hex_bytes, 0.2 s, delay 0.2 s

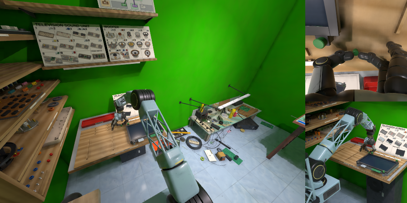R -341 809 799, -8 100 -4, -91 -9 -40, 10, tips 0 -18 159, 30 94 176, 0 15 161, -30 94 176. Base. Camera 838, 0 54 84, 100 0 0

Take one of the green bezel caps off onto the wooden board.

800800800800800800EB180077684A8008008008008CE875800800800800800800
